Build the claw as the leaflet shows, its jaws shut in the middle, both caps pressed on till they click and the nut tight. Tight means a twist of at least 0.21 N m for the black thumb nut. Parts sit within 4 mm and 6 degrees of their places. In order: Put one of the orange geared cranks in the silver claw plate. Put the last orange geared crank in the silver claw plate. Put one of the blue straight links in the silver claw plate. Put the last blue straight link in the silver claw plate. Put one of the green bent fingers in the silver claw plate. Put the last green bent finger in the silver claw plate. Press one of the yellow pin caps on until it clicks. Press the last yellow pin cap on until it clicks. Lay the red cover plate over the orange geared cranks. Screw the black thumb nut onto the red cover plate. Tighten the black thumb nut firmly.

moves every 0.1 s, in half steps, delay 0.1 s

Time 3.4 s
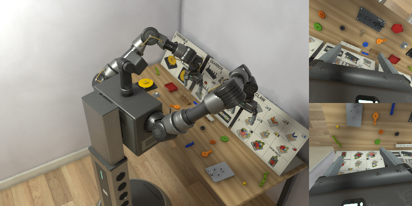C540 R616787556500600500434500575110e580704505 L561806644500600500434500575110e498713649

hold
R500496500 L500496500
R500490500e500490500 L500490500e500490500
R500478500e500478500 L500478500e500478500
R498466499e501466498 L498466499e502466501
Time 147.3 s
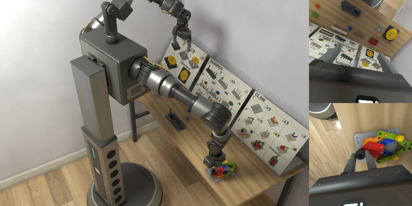C540 R580856525500600500588500547029e568730499 L545753684500600500434500576110e481660689

R500504500500518500500
R500504500500540500500
R500506500500564500500
R500506500500590500500
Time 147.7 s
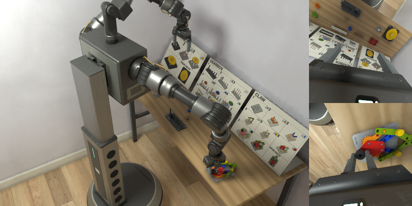C540 R580857525500600500596500529029e568731500 L545753684500600500434500576110e481660689

R500506500500608500500
R502508501500620500500
R502508501500622500500e505504508
R504508500500622500500
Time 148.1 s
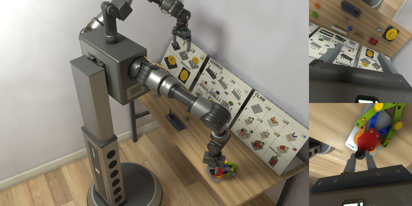C540 R579857525500600500590500455029e568731499 L544753684500600500434500576110e481661689

R504508500500620500500
R504506500500622500500
R506508499500622500500
R506508499500622500500
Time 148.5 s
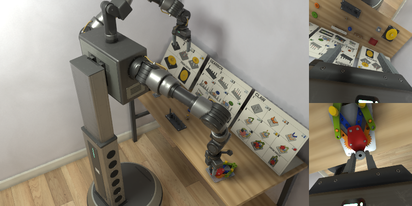C540 R579857525500600500527500404029e568731499 L544753684500600500434500576110e481660689

R507508497500622500500
R507508497500622500500
R506508494500624500500
R506508494500622500500
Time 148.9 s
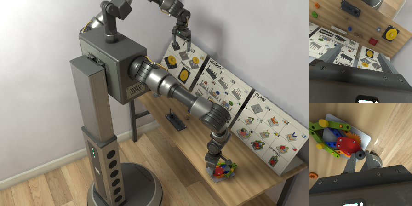C540 R579857526500600500445500416029e568732499 L544753684500600500434500576110e481660689

R506508494498620499500e504502505
R504508493498622499500e504502505
R504508493498622499500e503502502
R504508490498622499500
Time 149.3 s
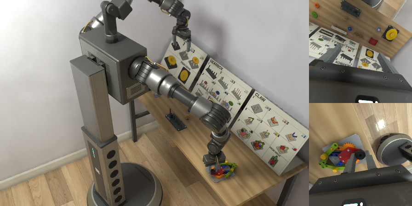C540 R580857526500600501401500485029e568732499 L544753684500600500434500575110e481660689

R501508491500622500500
R501508491499622502500
R500508493499620502500
R500508493499622502500
